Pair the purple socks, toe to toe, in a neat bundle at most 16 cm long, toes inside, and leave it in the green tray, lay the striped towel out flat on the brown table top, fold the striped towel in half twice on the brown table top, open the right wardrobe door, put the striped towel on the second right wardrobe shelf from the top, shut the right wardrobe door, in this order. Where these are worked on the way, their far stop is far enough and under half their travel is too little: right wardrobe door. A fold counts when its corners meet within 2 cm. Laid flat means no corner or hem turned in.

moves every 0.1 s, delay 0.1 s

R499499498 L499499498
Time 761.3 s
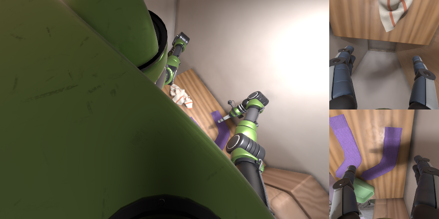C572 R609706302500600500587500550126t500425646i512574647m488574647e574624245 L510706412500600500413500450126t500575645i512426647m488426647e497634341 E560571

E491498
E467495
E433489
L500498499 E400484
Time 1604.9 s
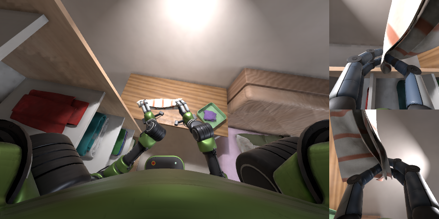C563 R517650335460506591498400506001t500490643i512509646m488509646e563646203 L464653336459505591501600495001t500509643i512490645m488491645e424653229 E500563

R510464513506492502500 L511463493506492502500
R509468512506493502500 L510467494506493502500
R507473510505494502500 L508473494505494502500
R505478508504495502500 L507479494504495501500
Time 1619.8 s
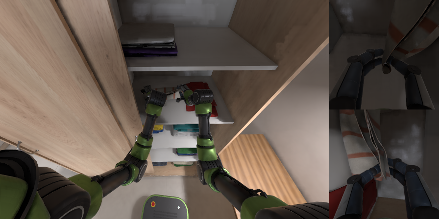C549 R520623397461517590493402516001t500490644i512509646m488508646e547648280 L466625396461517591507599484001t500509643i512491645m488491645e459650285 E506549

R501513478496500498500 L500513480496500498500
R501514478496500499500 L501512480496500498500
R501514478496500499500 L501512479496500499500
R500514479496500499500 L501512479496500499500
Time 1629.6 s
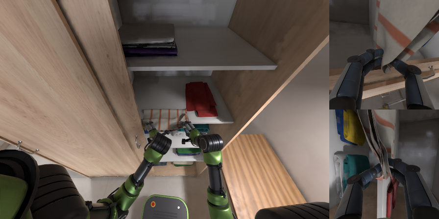C549 R526653347462529588488404527001t500490643i512509646m488509646e552661227 L472653346462530588512596473001t500509643i512491645m488491645e441661245 E506549

R499499487 L500501491
R499499488 L500501492i500506498
R500500491 L499500494t500496499i500504499m500503499
L499500496t500504501i500497500m500496500
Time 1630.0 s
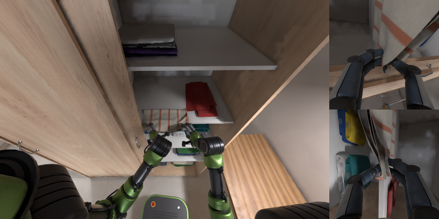C549 R525653343462529588488404527001t500490643i512509646m488509646e552660224 L472653344462529588512596473001t500509643i512491645m488491645e440661244 E506549

Lt500512502i500489501m500488501
Lt500513502i500488501m500488501
hold
Li500496501m500496501
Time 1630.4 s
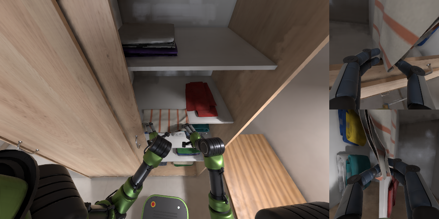C549 R526653343462529588488404527001t500490643i512509646m488509646e552660223 L472653343462530588512596473021t500520645i512481646m488481646e439661243 E506549

hold
L501499497i500499500m500499500
R499499499 L503499491
L507498484t500501500i500499500m500499500
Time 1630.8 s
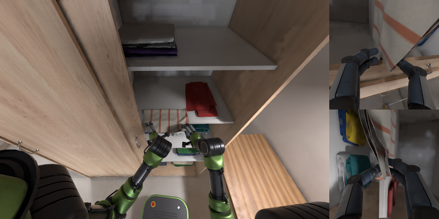C549 R526653343462529588488404527001t500490643i512509646m488509646e552660223 L472653343462529588512596473026t500522645i512479647m488479647e439661243 E506549

L510498478
L511499475t500502500i500499500m500499500
L511499474t500501500m500499500
L510499475i500499500
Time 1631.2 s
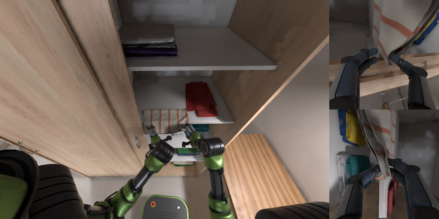C549 R525653343462529588488404527001t500490643i512509646m488509646e552660223 L475653337462529588512596473029t500524645i512478647m488478647e438661242 E506549

L507499482
hold
hold
hold
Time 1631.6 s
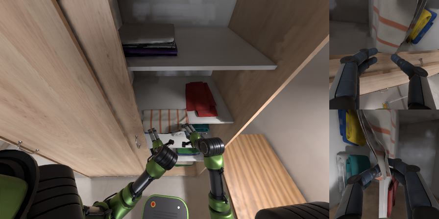C549 R525653343462529588488404527001t500490643i512509646m488509646e552660223 L477653332462529588512596473029t500524645i512477647m488477647e436661242 E506549

hold
L500499498
hold
hold
hold
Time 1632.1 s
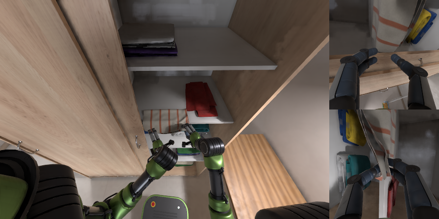C549 R525653343462529588488404527001t500490643i512509646m488509646e552660223 L477653332462529588512596473029t500524645i512477647m488477647e436661242 E506549

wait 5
L499489499504500502500t500504500i500496500m500496500
L498478500508500504500i500495500m500495500
L497468501512500505500t500512500i500487500m500487500
L497464503513500506500t500504500i500496500m500496500
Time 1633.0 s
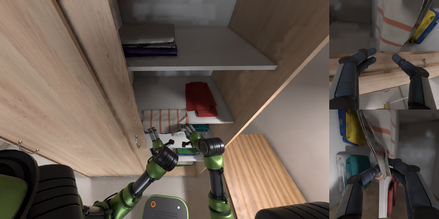C549 R525653343462529588488404527001t500490643i512509646m488509646e552660223 L477649332461525589510597477036t500527645i512474647m488474647e436661242 E506549

L495462512t500510500i500490500m500490500
L493463523506500503500t500503500i500497500m500497500
L490463533t500511500i500489500m500489500
L489464539501500500500t500503500i500496500m500496500
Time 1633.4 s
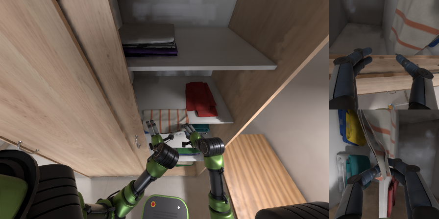C549 R525653343462529588488404527001t500490643i512509646m488509646e552660223 L476637337461514591506599487053t500536645i512465647m488465647e439661244 E506549

L488471544499500499500t500510500i500489500m500489500
L488479549498500499500t500503500i500497500m500497500
L488486552497500499500t500511500i500489500m500489500
L489491552496500498500t500516500i500484500m500484500
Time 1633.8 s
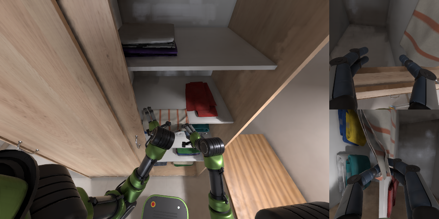C549 R525653343462529588488404527001t500490643i512509646m488509646e552660223 L472629351461516591506599486070t500544645i512457647m488457647e448660253 E506549

L491497547496500498500t500522500i500476500m500476500
L494503540496500498500t500523500i500480500m500480500
L495507534496501498500
L496507530496501498500t500509500i500491499m500491499
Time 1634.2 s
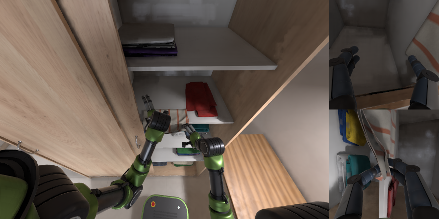C549 R525653343462529588488404527001t500490643i512509646m488509646e552660222 L470629365461520590508598481118t500569646i512433647m488433647e454658264 E506549

L496505521t500504500
hold
L499501504
hold
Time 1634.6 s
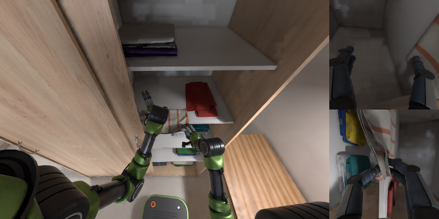C549 R525653342462529588488404527001t500490643i512509646m488509646e552660222 L469630372462524589509597478126t500575646i512426646m488426646e455656270 E506549

hold
hold
L499501499
L499503500499500500500
L499505501
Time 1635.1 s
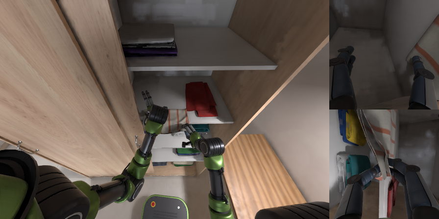C549 R525653343462529588488404527001t500490643i512509646m488509646e552660222 L469631373462524589509597478126t500575646i512426646m488426646e456656270 E506549

L499506502
L498506502499500499500
L498506502
L498505502499500499500
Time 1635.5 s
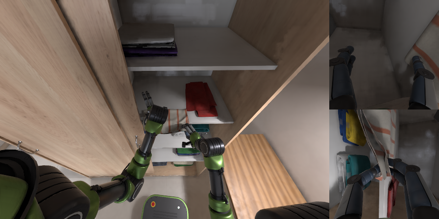C549 R525653343462529588488404527001t500490643i512509646m488509646e552660222 L469633373462525589510597477126t500575646i512426646m488426646e455656270 E506549

L499505501
L499504500
L499504500t500501499
L499499499
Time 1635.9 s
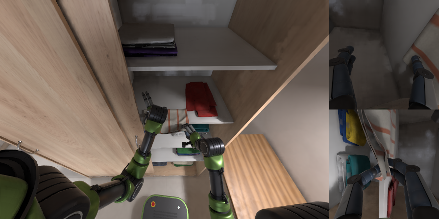C549 R525653343462529588488404527001t500490643i512509646m488509646e552660223 L468634374462526589510597476126t500573647i512426646m488426646e455657270 E506549

Lt500503498
Lt500504498
Lt500504498
hold
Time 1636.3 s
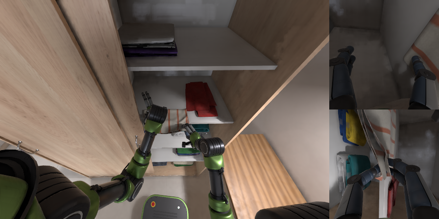C549 R525653343462529588488404527001t500490643i512509646m488509646e552660222 L468634374462526589510597476126t500574646i512426646m488426646e455656270 E506549

hold
Lt500504499
hold
Rt500508497
Rt500505498i500496498m500496498
Rt500498501i500501500m500502500
Rt500495502i500505501m500506501
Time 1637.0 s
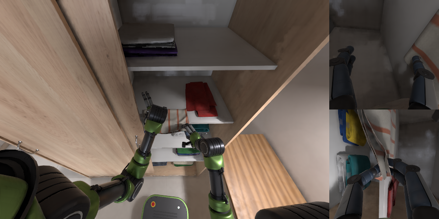C549 R525653343462529588488404527002t500490644i512509646m488509646e552660222 L468634374462526589510597476126t500575646i512426646m488426646e455656270 E506549

Rt500494502i500505501 Lt500504498
Rt500495502m500504501
Rt500494500i500506500m500505500
R499498499t500493500i500507500m500507500
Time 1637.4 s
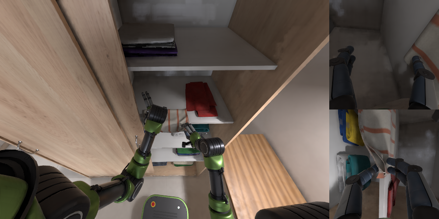C549 R525653343462529588488404527013t500484646i512514647m488514647e552660222 L468634374462526589510597476126t500575646i512426646m488426646e455656270 E506549

R499498500 Lt500504498
hold
hold
Lt500504498
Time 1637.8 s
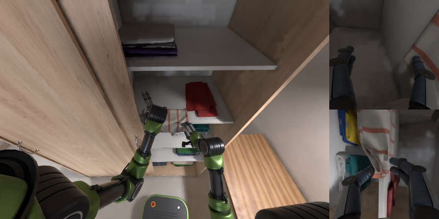C549 R525652343462529588488404527025t500478646i512520647m488520647e552660223 L468634374462526589510597476126t500575646i512426646m488426646e455656270 E506549

R500500497i500501500m500501500
R503500491
R505500485t500499500i500502500m500501500
R507499479m500501500 L500500499
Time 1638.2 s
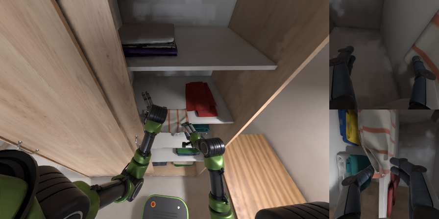C549 R526652342462529588488404527026t500478646i512521647m488521647e552660222 L468634374462526589510597476126t500575645i512426646m488426646e455656270 E506549

R508498476t500498500m500502500
R509498475t500499500
R509499477m500501500
R506499483
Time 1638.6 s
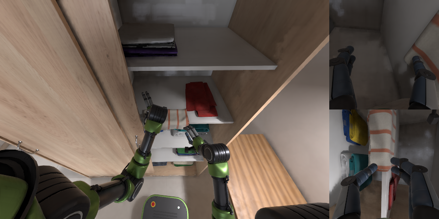C549 R528652335462529588488404527029t500476646i512523647m488523647e552659215 L468634374462526589510597476126t500575645i512426646m488426646e455656270 E506549

Lt500504498
hold
hold
L499500499
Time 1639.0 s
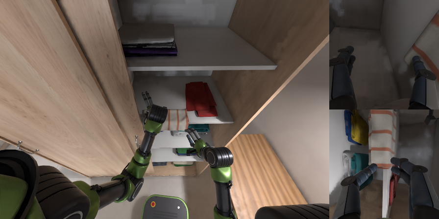C549 R530652332462529588488404527029t500476646i512523647m488523647e552658211 L468634374462526589510597476126t500575645i512426646m488426646e455656270 E506549

hold
hold
hold
hold
